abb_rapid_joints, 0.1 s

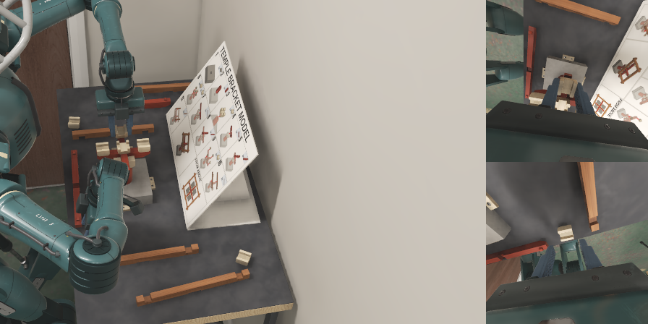R joints 101 53 -115 136 -78 75 83, 244 -176 905, -31 3 -95, -10 -100 0, 48. L joints 101 26 -91 116 -79 89 -1, 354 48 1003, 0 -1 -100, 100 0 0, 30. Torso joints 380. Base. Camera 233 -1152 2200, 24 64 -73, 96 -24 11
T_ROB_R: MoveAbsJ [101.4,52.8,-114.9,135.6,-78.0,75.4,83.0], vmax, fine, tool0;
T_ROB_R: g_MoveTo 47.7;
T_ROB_L: MoveAbsJ [101.4,26.5,-91.2,115.9,-79.0,88.7,-0.8], vmax, fine, tool0;
T_ROB_L: g_MoveTo 29.7;
Set_torso [380.4];
Set_base [0.0,0.0,0.0];

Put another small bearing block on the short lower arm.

T_ROB_R: MoveAbsJ [101.6,52.9,-114.8,135.7,-77.8,75.5,83.0], vmax, fine, tool0;
T_ROB_L: MoveAbsJ [101.0,26.5,-90.9,115.9,-79.2,89.0,-0.7], vmax, fine, tool0;
T_ROB_L: g_MoveTo 23.7;
Set_torso [379.5];
